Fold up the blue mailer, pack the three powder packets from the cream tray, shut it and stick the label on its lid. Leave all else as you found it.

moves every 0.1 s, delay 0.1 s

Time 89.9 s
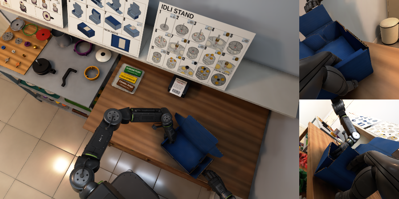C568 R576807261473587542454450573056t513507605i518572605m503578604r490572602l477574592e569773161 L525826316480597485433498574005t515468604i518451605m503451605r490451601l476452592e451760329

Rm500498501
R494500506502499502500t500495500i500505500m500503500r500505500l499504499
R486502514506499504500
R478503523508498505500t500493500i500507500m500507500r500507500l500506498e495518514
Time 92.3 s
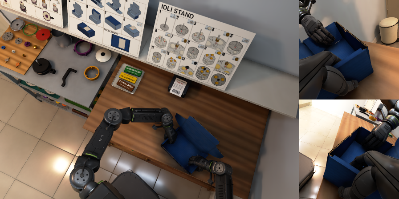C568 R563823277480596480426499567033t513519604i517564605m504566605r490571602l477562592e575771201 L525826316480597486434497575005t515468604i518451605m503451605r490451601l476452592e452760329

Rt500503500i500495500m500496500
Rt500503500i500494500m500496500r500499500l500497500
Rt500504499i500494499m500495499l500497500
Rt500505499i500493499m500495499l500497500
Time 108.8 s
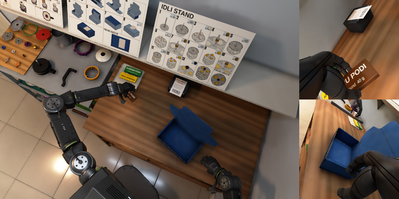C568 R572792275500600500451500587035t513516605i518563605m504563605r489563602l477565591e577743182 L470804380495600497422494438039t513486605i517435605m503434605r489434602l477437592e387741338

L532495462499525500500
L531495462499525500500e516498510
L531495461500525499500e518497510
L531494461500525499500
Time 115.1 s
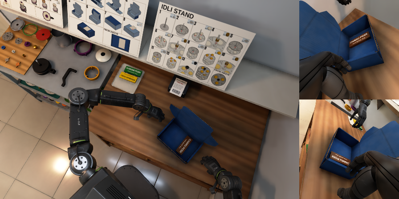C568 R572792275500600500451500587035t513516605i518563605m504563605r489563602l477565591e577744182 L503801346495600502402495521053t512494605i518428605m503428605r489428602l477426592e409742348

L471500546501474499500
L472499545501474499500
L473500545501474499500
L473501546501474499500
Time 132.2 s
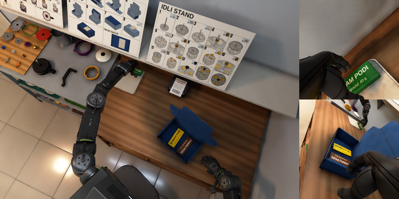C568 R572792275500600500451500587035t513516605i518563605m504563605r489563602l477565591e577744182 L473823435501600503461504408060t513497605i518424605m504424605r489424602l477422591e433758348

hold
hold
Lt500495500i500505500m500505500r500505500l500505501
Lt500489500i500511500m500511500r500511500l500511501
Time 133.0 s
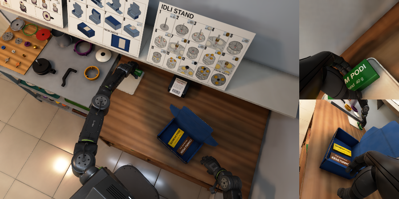C568 R572792275500600500451500587035t513516605i518563605m504563605r489563602l477565591e577744182 L473826435501600504461504408043t513489605i518435606m504431606r489435603l477436592e435759347

Lt501493499
Lt501489498i500506499m500506499r500502499l500502500
Lt501488499i500507500m500506500l500504500
Lt500487498i500508500r501503499
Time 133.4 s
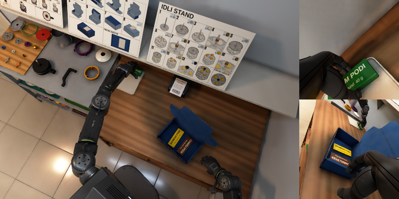C568 R572792275500600500451500587035t513516605i518563605m504563605r489563602l477565591e577744182 L473826435501600504461504408041t513487604i517434605m504433605r489434602l477435592e435759347

Lt500486498i500509500m500505500l500503500
L499499498t500485497i500509499m500505499
L499497498t501484497r500503500l500502500
L498486495
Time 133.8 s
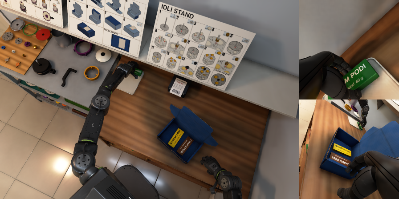C568 R572792275500600500451500587035t513516605i518563605m504563605r489563602l477565591e577744182 L473826435501600505461505408039t513487604i518435606m504435605r490434602l477438592e435759347

L496472491e467473508
L490462477500501500500
L486461463500502500500
L489468452499507499500
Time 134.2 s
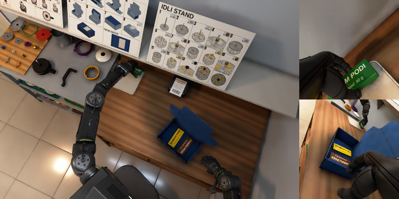C568 R572792275500600500451500587035t513516605i518563605m504563605r489563602l477565591e577744182 L472818432500600505461505408039t513487604i518435606m504435605r489434602l477440592e419748349

L498475448499512499500
L510483449499518499500
L518488450499522500500
L522491451499525500500
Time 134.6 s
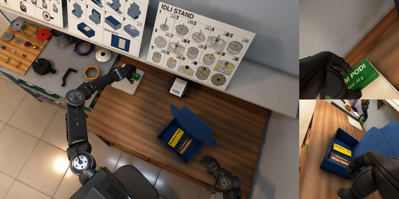C568 R572792275500600500451500587035t513516605i518563605m504563605r489563602l477565591e577744182 L472810417502600505449505414039t513487604i518435606m503435605r489434602l477440592e404743346

L523493450499525500500
L523493449499525500500
L522493449499525500500t499485497m500505499r500503500e493495498
L523493449499526500500
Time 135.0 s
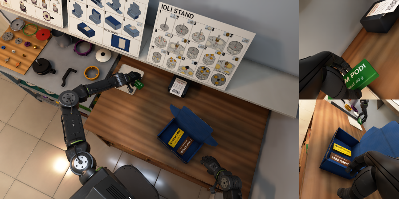C568 R572792275500600500451500587035t513516605i518563605m504563605r489563602l477565591e577744182 L479808401502600504428505431039t513487604i518435606m503435605r489434602l477440592e400742345

L523493450499526500500
L523493449499526500500
L523492450499525499500
L522492450500525499500
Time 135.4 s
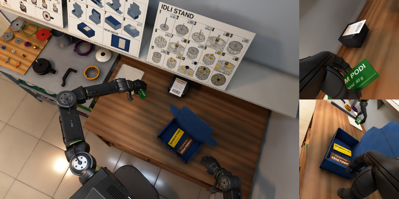C568 R572792275500600500451500587035t513516605i518563605m504563605r489563602l477565591e577744182 L486806385503600503411504454039t513487604i518435605m503435605r489434603l477440592e399741344

L522493450500525499500
L523493451500526500500
L523493451499526500500e512497505
L523492452499526500500
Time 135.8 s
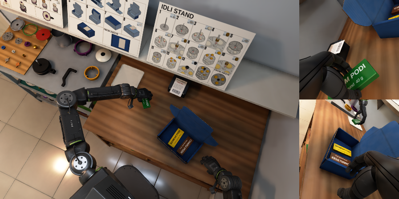C568 R572792275500600500451500587035t513516605i518563605m504563605r489563602l477565591e577744182 L494804369504600502402504480039t513487604i518435605m503435605r489434603l477440592e401741345

L522492453499525500500
L522492452500525500500
L522492452500525500500
L523492451500525500500
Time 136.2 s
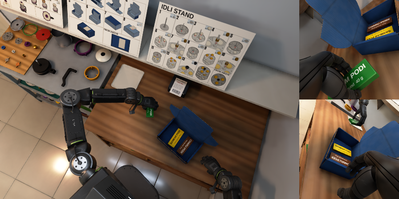C568 R572792275500600500451500587035t513516605i518563605m504563605r489563602l477565591e577744182 L501802354504600501400504508039t513487604i518435605m503435605r489434603l477440592e406741347

L524492451499525500500
L528494452499523500500e534501507
L533496453499521499500e542499507
L538500455500519499500
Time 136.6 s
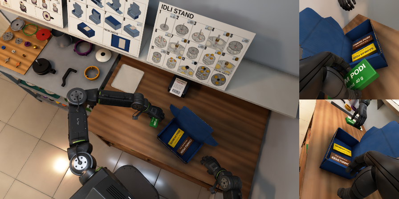C568 R572792275500600500451500587035t513516605i518563605m504563605r489563602l477565591e577743182 L510800339504600499406504535039t513487604i518435605m503435605r489435603l477440592e416741349

L543503456500517499500
L548505456500514500500
L552507456500512500500
L554508457500511500500e568509490
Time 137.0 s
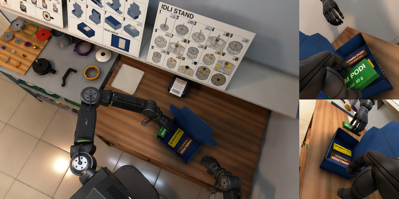C568 R572792275500600500451500587035t513516605i518563605m504563605r489563602l477565591e577744182 L524801325504600498415504552039t513487604i518435605m503435605r489435603l477440592e435743350

L553510460500510499500e565510486
L545518469500508499500e555515484
L534527478500505499500e540519485
L521538490500503499500e526525487
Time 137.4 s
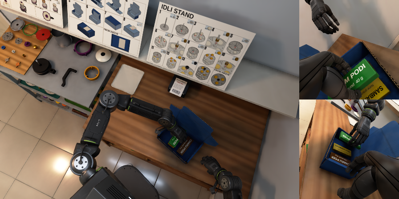C568 R573792275500600500451500587035t513516605i518563605m504563605r489563602l477565591e577743182 L541805313503600498421504561039t513487604i518435605m503435605r489435603l477440592e453747345

L511544498e516527489
L504541502
L501532503t500488498i500506499m500504499
L499519502t500496500i500502500m500501500r500501500
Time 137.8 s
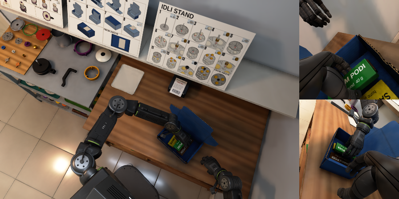C568 R573792275500600500451500587035t513516605i518563605m504563605r489563602l477565591e577744182 L545819311503600497422504563039t513487604i518435605m503435605r489435603l477440592e458755342

Lt500501500i500499500m500499500r500499500l500499500
Lt500501500i500499500m500498500r500498500l500498500
L499500500t500501500i500498500m500498500r500497500l500497500
Lt500502500i500497500m500497500r500497500l500497500
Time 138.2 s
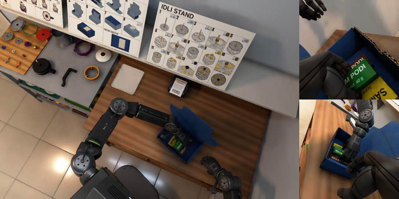C568 R573792275500600500451500587035t513516605i518563605m504563605r489563602l477565591e577744182 L545822312504600498422504563043t513489604i518434606m503433605r489433603l477438592e458756342

Lt500505500i500494500m500495500r500494500l500493500
Ll500489500
Lt500503500
hold
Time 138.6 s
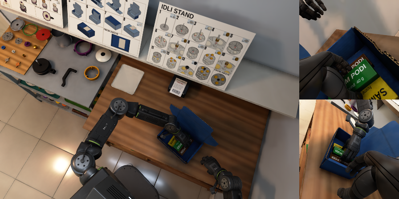C568 R573792275500600500451500587035t513516605i518563605m504563605r489563602l477565591e577744182 L545822312504600498422504563052t513493604i518428606m503429605r489428603l477428592e458756342

hold
Ll500499500
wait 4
L498499500
hold
hold
L498499500
hold
hold
L498486500
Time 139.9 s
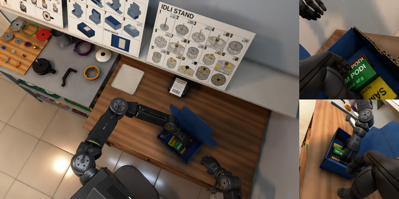C568 R573792275500600500451500587035t513516605i518563605m504563605r489563602l477565591e577744182 L545822312504600498422504563053t513494604i518428606m503428605r489427603l477425592e458756342

L497472499
L493457500
L485451501500498500500e485472511
L471457512500496500500e469471515
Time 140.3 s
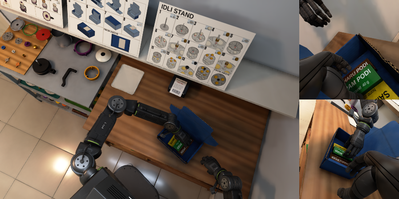C568 R573792275499600500451500587035t513516605i518563605m504563605r489563602l477565591e577744182 L544811312504600498422504562053t513494604i518428606m503428605r489427603l477425592e455750344

L458468523500493500500
L447479533499491500500
L443485537499490500500
R498495501500501499500 L443488539500490500500
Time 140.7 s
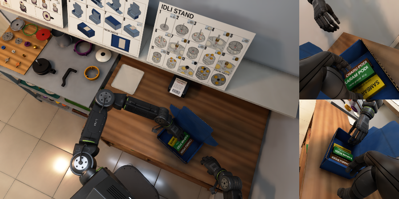C568 R573792275499600500451500587035t513516605i518563605m504563605r489563602l477565591e577744182 L529802321505600498417505555053t513494604i518428606m503428605r489427603l477425592e438743349

R497490503t500503500i500498500m500498500r500497500l500496501 L445489537500491501500t500501500i500498500m500498500r500499500l500499500e441493502
R496481508500503499500i500499500m499500500 L452488535501493501500e448492499
R495471513501504500500t500508499i499497500m500498500r500495500l500495500 L460486532501495501500t500503500i500497500m500497500r500498500l500498499e456492497
R493459519501505500500t500504500i500496500m500496500l500496500 L468483529502497500500t500503500m500497500r500497500l500497499e467491497
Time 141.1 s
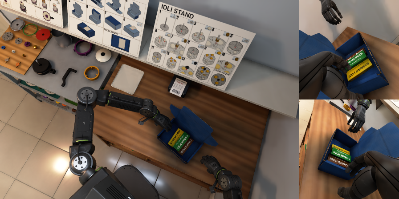C568 R572787277500600500453500588031t513519604i518562605m503562605r489560602l477561592e578741184 L513798332505600500412504547056t513495604i518426606m503426605r489426603l477425592e419741350

R492449523501506499500t500506500i500493500m500493500r500495500l500496500e504481519 L474481525503499500500t500503500i500498500e474492497
R490441527501507499500t500503500i500490500m500489500r500495500l500495500 L479480523504500500500t500504500i500497500m500496500r500496500l500497499
R490438530501508499500t500503500i500496500m500495500r500495500l500495500 L481480521504501500500t500503500m500497500
R489441535501508499500t500503500i500495500m500495500r500495500l500495500 L484482519504501500500t500504500i500496500m500496500r500496500l500497499
